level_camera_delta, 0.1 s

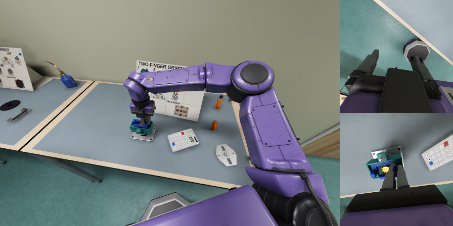R -113 439 340, 0 100 0, 99 0 -16, 11. L -554 280 133, 0 100 0, 97 0 26, 94. Base. Head -15 48. Camera 1354, 0 74 67, 100 0 0

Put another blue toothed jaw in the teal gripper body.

R500503500500500500489 L500500500 B500500500
